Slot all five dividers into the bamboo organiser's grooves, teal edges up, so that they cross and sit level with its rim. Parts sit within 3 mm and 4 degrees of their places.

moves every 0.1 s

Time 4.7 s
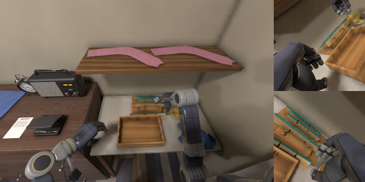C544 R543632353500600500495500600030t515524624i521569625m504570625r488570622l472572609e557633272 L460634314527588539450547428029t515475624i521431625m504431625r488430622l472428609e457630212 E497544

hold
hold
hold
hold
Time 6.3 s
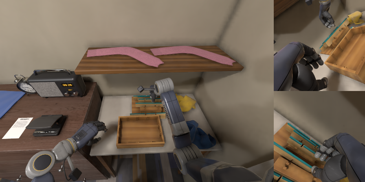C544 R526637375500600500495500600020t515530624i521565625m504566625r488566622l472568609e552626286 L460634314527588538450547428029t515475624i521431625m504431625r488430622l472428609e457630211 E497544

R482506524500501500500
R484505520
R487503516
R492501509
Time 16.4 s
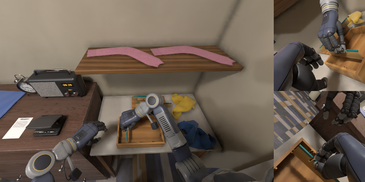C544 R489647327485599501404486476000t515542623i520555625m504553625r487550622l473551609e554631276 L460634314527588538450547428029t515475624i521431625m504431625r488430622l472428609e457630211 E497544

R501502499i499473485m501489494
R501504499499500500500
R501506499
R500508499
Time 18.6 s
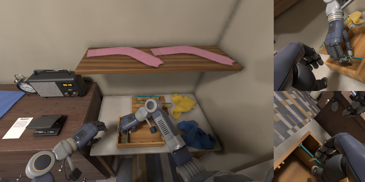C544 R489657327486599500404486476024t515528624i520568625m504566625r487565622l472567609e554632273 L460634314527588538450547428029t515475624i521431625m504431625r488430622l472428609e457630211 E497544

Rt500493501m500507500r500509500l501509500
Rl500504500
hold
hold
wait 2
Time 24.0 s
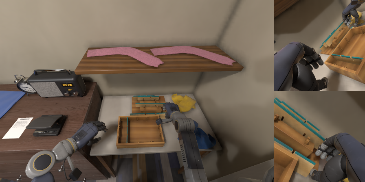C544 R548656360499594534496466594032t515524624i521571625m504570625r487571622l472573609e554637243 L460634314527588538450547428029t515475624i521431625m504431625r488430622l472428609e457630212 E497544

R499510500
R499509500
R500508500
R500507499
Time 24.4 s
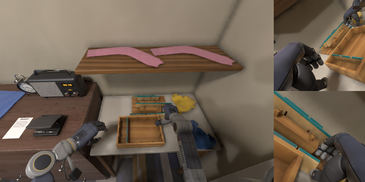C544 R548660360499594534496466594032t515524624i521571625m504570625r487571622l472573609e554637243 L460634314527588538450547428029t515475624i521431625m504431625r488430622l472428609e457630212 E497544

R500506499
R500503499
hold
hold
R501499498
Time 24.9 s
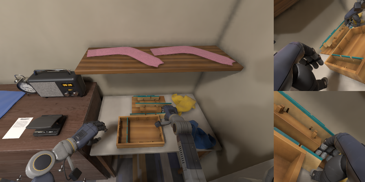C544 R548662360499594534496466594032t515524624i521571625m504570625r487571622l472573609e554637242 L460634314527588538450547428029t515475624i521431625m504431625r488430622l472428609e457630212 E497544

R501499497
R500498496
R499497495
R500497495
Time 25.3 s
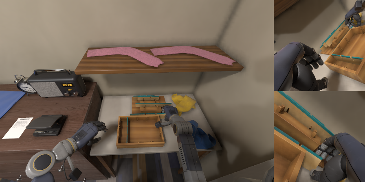C544 R548661359499594534496466594032t515524624i521571625m504570625r487571622l472573609e554637241 L460634314527588538450547428029t515475624i521431625m504431625r488430622l472428609e457630212 E497544

R500497495
R501497495
R500498495
R500499496
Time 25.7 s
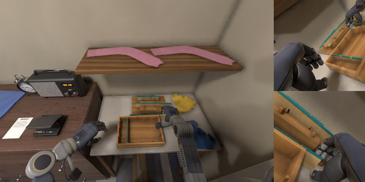C544 R548660357499594534496466594032t515524624i521571625m504570625r487571622l472573609e554637239 L460634314527588538450547428029t515475624i521431625m504431625r488430622l472428609e457630212 E497544

R499499497
hold
hold
hold
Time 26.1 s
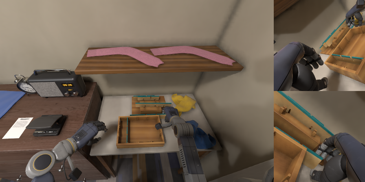C544 R548660356499594534496466594032t515524624i521571625m504570625r487571622l472573609e554636239 L460634314527588538450547428029t515475624i521431625m504431625r488430622l472428609e457630212 E497544

R500499499500498500500t500506500i500493500m500493500r500494500l500495500
R500498499500496500500i500489500m500490500
R500497499501496500500t500505500m500496500r500494500l500495500
R499497498501496501500t500504500i500496500m500496500r500494500l500494500
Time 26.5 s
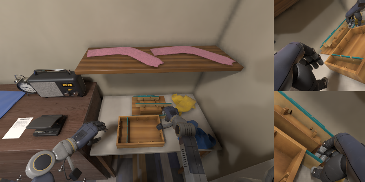C544 R548659356497594534491466594017t515530624i521561625m504563625r487564622l472567609e553636239 L460634314527588538450547428029t515475624i521431625m504431625r488430622l472428609e457630212 E497544

R496498498500497501500t500504500
R494499499t500503499i500499500m500499500
R491499499t501512496i499493498m500497499
R491499498t500503499i500499500m500499500
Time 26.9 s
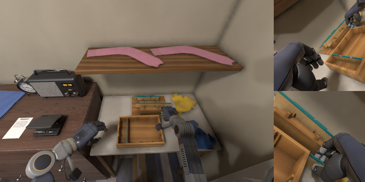C544 R545659356496594534489466593006t516538622i521558624m504560625r487561622l472563609e553636239 L460634314527588538450547427029t515475624i521431625m504431625r488430622l472428609e457630212 E497544

R492499498t500508498i500496499m500498500r500495500l500495500
R493499498t500507498m500498499
R494499499t501506498
R495499500t500502500m500499500r500498500l501498500
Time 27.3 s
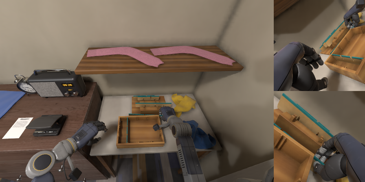C544 R542659356496594534490466593001t516541622i521558625m504558624r487556622l472558609e554636239 L460634314527588538450547428029t515475624i521431625m504431625r488430622l472428609e457630212 E497544

Rt500499501i500497499
Rt500498501i500498499m500501501l500499500
R499500499t500498501i500498500r500499500l500498500
Rt499498501i500499500
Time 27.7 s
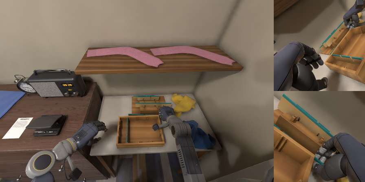C544 R542659356496594534490466593004t516539623i521558625m504557624r487555622l472556610e554636239 L460634314527588538450547428029t515475624i521431625m504431625r488430622l472428609e456630212 E497544

Rt500501500i500497500m500501501
Rt501515494i499491497m500497499
Rt504528486i499483493m500493497
Rt505533481i499479490m501491496
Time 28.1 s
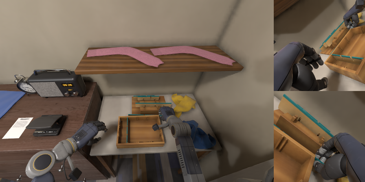C544 R541659356496594534490466593000t516543622i521557625m504556624r487554622l472555610e554636239 L460634314527588538450547428029t515475624i521431625m504431625r488430622l472428609e457630212 E497544

Rt503525486i499482491m501493496r500499499
Rt503526486i500479491m501491496r501493497l500499500
Ri501478490r501494498
Rt502526486m500490496r501496498
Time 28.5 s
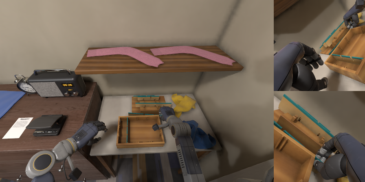C544 R541659356496594534490466593000t517544621i519557625m505555624r487551621l472554610e554636239 L460634314527588538450547428029t515475624i521431625m504431625r488430622l472428609e457630212 E497544

Rt502527484i500477489m500490495r501497499
Rt502530482i501476488
R501496500
R500493500500499500500t502529483m500490495
R500490499500498500500
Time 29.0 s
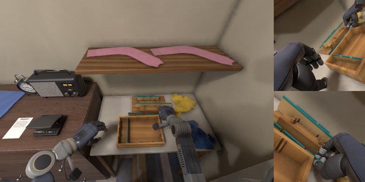C544 R542658356496594534489466593000t517544621i520557625m504555624r488551621l472554609e554637240 L460634314527588538450547428029t515475624i521431625m504431625r488430622l472428609e457630212 E497544

R500487499500498500500
R500484500500498500500
R500482501500498500500
R500481500500498500500
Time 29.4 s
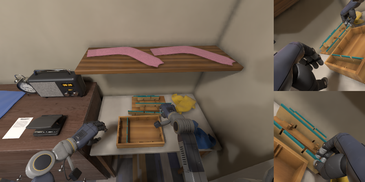C544 R542651356495594534486466593000t518544621i520557625m503554624r488551621l472554609e554637242 L460634314527588538450547428029t515475624i521431625m504431625r488430622l472428609e457630212 E497544

R500481499500498500500
R499482498500497500500t500529483
R498483498
R497487498500498500500
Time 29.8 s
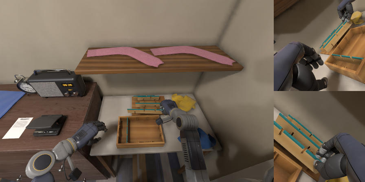C544 R541644356494594533483466592000t517544621i520557625m503554624r488551621l472554609e554637245 L460634314527588538450547428029t515475624i521431625m504431625r488430622l472428609e457630212 E497544

R496490497
R497494497
hold
hold
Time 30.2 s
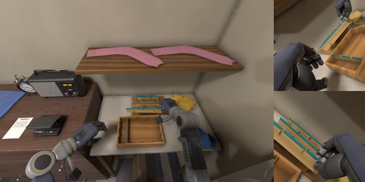C544 R540641355494594533482466592000t517544621i520557625m503554624r488551621l472554609e555637246 L460634314527588538450547428029t515475624i521431625m504431625r488430622l472428609e457630212 E497544

Rt499528484m501490494
R500500497
R496500487500498501500
R492499476499497501500
R491499472499498501500
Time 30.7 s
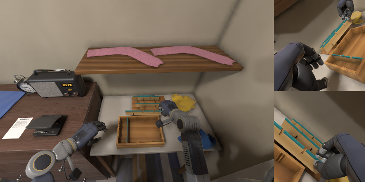C544 R538641350492594532480467592000t517544621i520557625m503554624r488551621l472554609e554637241 L460634314527588538450547428029t515475624i521431625m504431625r488430622l472428609e457630211 E497544

R491499472499498501500
R493500473499498501500
R494502473499498501500
R494504472t498528484m502490494
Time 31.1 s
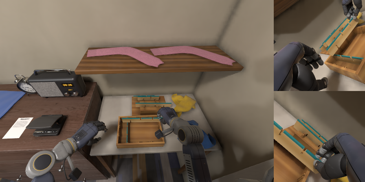C544 R535642338490595531478467592000t517544621i520557625m503554624r488551621l472554609e553635230 L460634314527588538450547428029t515475624i521431625m504431625r488430622l472428609e457630212 E497544

R493504473500499500500e495490468
R493504476500499500500
R494504480
R495505485499499500500
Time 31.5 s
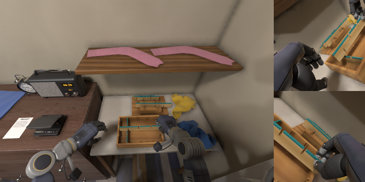C544 R532644328490595531477468592000t517544621i520557625m504554624r488551621l472554609e552631217 L460634314527588538450547428029t515475624i521431625m504431625r488430622l472428609e457630212 E497544

R497505490
R499505494t497527484i499475487
R500505496
hold
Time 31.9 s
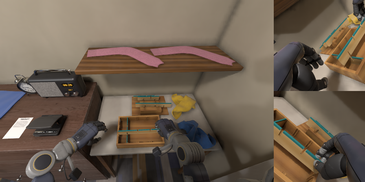C544 R531646325490595530476468592000t517544621i520557625m504554624r488551621l472554609e552629213 L460634314527588538450547428029t515475624i521431625m504431625r488430622l472428609e457630212 E497544

hold
R500500499
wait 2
R500500499500500501500t496527485
hold
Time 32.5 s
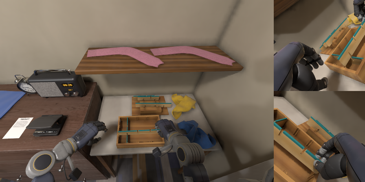C544 R531646325489595530476468592000t517544621i520557625m504554624r488551621l472554609e552628212 L460634314527588538450547428029t515475624i521431625m504431625r488430622l472428609e457630212 E497544

R500501499499501501500
hold
hold
hold
R500500500499500501500
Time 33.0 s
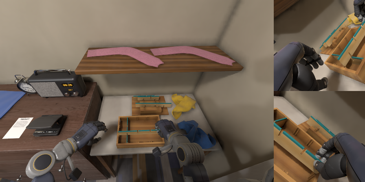C544 R531647325489595529477469592000t516544622i520557625m504554624r488551621l472554609e551629213 L460634314527588538450547428029t515475624i521431625m504431625r488430622l472428609e457630212 E497544

hold
R500500500
R500500500
R500501500
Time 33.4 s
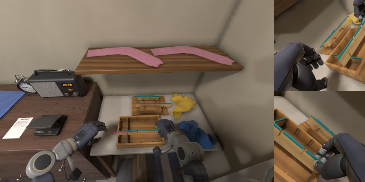C544 R531647325488595528477470593000t516544622i520557625m504554624r488551621l472554609e551629213 L460634314527588538450547428029t515475624i521431625m504431625r488430622l472428609e457630212 E497544

R500502500
R501503500
R501504499
Rt495527485m501489494
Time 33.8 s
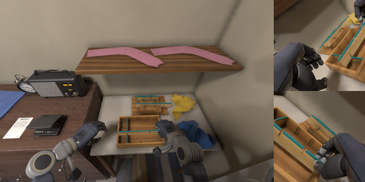C544 R531648325488595528477470593000t516544622i520557625m504554624r488551621l472554609e551629213 L460634314527588538450547428029t515475624i521431625m504431625r488430622l472428609e457630212 E497544

R500501500
hold
hold
R501502499
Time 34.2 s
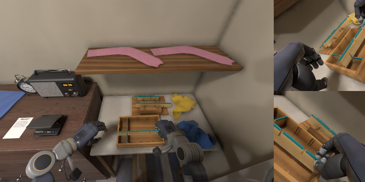C544 R531649325488595528477470593000t516544622i520557625m504554624r488551621l472554609e551629213 L460634314527588538450547428029t515475624i521431625m504431625r488430622l472428609e457630212 E497544

R501504499
R500505499
R500506499
R500506499
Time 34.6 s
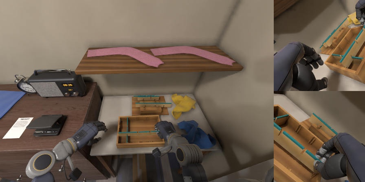C544 R531651325488595528477470593000t516544622i520557625m504554624r488551621l472554609e552628212 L460634314527588538450547428029t515475624i521431625m504431625r488430622l472428609e457630212 E497544

R500506499
R500505499
R500504500
hold
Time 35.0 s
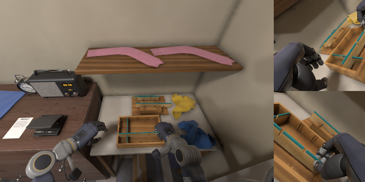C544 R531653325488595528477470593000t516544622i520557625m504554624r488551621l472554609e551628211 L460634314527588538450547428029t515475624i521431625m504431625r488430622l472428609e457630212 E497544

hold
hold
Rt497514494i500487495m501494497r500499500
R500499499t501500500i500499500m500499500r500499500
Rt500499500i500501500m500501500r500502500l500502500
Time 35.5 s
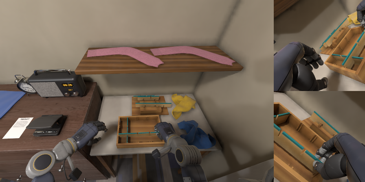C544 R531653325488595528477470593000t517542622i521558626m504555624r488551621l472554609e551628211 L460634314527588538450547428029t515475624i521431625m504431625r488430622l472428609e457630212 E497544

Rt499498500i499503500m500503500r500503500l500503500
Rt499497499i500504499m500504499r500505500l500505500
hold
Rt499497500m500502500r500504500l500504500
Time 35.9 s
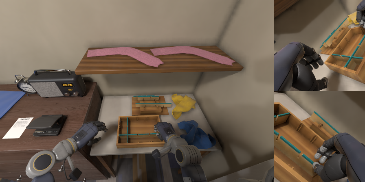C544 R531653325488595528477470593006t516539622i521562625m504559623r488556621l472559609e551628211 L460634314527588538450547428029t515475624i521431625m504431625r488430622l472428609e457630212 E497544

Rt499495501m500502501r500507500l500506500
Rt499494502m500503501
Rt499495502i500500501m500502501
hold
Rt500498501m500501501
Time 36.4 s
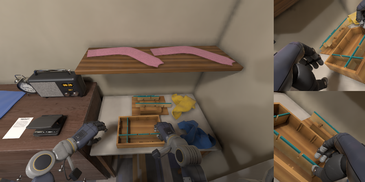C544 R531653325488595528477470593015t515532624i521562626m504562625r488563621l472565609e551628211 L460634314527588538450547428029t515475624i521431625m504431625r488430622l472428609e457630212 E497544

hold
R500496500t500503500i500497500m500499500r500497500l500497500
R500489500t501512497i500493498m500497499
R500484504t500504499i500497499m500498499
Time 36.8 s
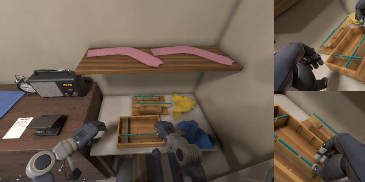C544 R531650325488595528478470593006t516538623i521557625m504560625r488560621l472562609e551628212 L460634314527588538450547428029t515475624i521431625m504431625r488430622l472428609e457630212 E497544

R500483508500501499500t501510497i500494498m500496499
R498483517499502499500t500498500i500501500m500500501
R495482530498503498500t500505499i500498500m500499500
R492483541497504497500t499493503i500504502m500501501
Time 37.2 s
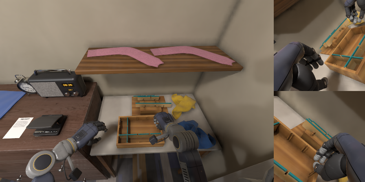C544 R529643335491596527480472594001t516541622i521556624m504559625r488560621l472562609e553634226 L460634314527588538450547428029t515475624i521431625m504431625r488430622l472428609e457630212 E497544

R490485547497506497500t499494502i500503501
R490489547497506498500
R491493545497505498500
R492496543497504498500
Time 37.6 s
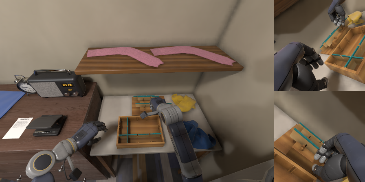C544 R525639356497598522487478597010t515535624i521559625m504560626r488560621l472562609e556636255 L460634314527588538450547427029t515475624i521431625m504431625r488430622l472428609e457630211 E497544

R492497543497504499500
R492497542498503499500
R493497540498503499500
R494499538498502500500
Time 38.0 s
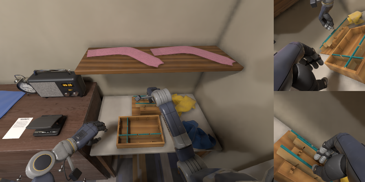C544 R522638374500599517492483598010t515534624i521559625m504560626r488560621l472562609e555631276 L460634314527588538450547427029t515475624i521431625m504431625r488430622l472428609e457630211 E497544

R495502535498501500500
R495504530498501500500
R496504526
R498506521
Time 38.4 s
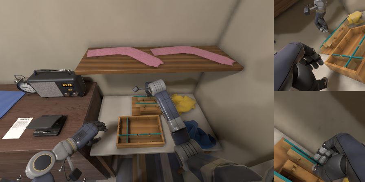C544 R520640388500599514493486599010t515534624i521559625m504560626r488560621l472562609e554624288 L460634314527588538450547428029t515475624i521431625m504431625r488430622l472428609e457630211 E497544

R499508515
R499511511
R499514508
R499511504
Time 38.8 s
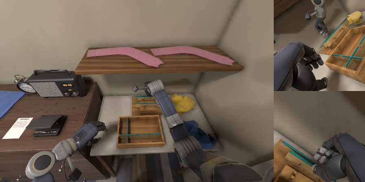C544 R520645393500599514493486599010t515534624i521559625m504560626r488560621l472562609e553622291 L460634314527588538450547428029t515475624i521431625m504431625r488430622l472428609e457630211 E497544

R500505501
hold
hold
hold
R501502499
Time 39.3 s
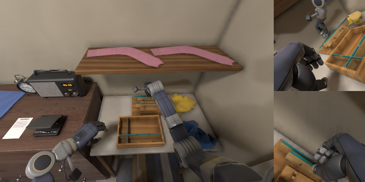C544 R520646393500599515493485599010t515534624i521559625m504560626r488560621l472562609e553622291 L460634314527588538450547428029t515475624i521431625m504431625r488430622l472428609e457630211 E497544

R500505500
R500508499
R499510498
R500510499
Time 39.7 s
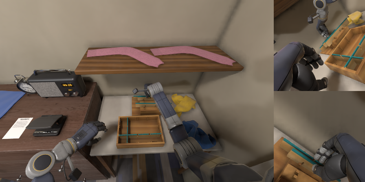C544 R520650393500599515493485599010t515534624i521559625m504560626r488560621l472562609e553623290 L460634314527588538450547428029t515475624i521431625m504431625r488430622l472428609e457630211 E497544

R501508499
R501506499
R501504499
R500502499
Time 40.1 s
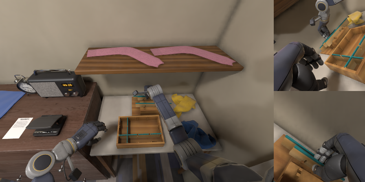C544 R520653393500599515493485599010t515534624i521559625m504560626r488560621l472562609e553624289 L460634314527588538450547428029t515475624i521431625m504431625r488430622l472428609e457630211 E497544

hold
hold
hold
Rt500505500i500495500m500494500r500496500l500494500
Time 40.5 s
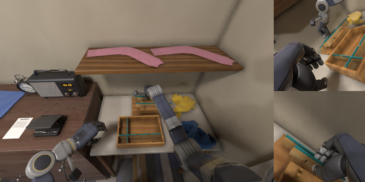C544 R520653393500599515493485599010t515535624i521559625m504559626r488560621l472562610e553624289 L460634314527588538450547428029t515475624i521431625m504431625r488430622l472428609e457630211 E497544

hold
R501499500t500505500i500495500m500494499r500495500l501494500
Ri500495500m500495499r500495500l501495500
Rt501508497i500496498m500497498r500493500l500495500
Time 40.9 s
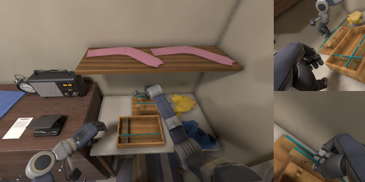C544 R520653393500599515493485599001t515538625i521554626m504553626r488553622l473554610e553623289 L460634314527588538450547428029t515475624i521431625m504431625r488430622l472428609e457630211 E497544

Rt503524489i499488494m501494496
Rt506538479i499482490m501491495r501495498
Rt506539477i499480490m501489495r501492496
hold
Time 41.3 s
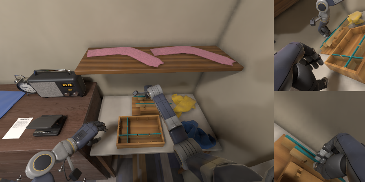C544 R520653393500599515492485599000t515541623i519553625m504553625r487552622l472551610e553623289 L460634314527588538450547428029t515475624i521431625m504431625r488430622l472428609e457630211 E497544

R500497499500498500500m501489494
R500494499500493500500i500479490
R500490499500491500500
R500486499500492501500
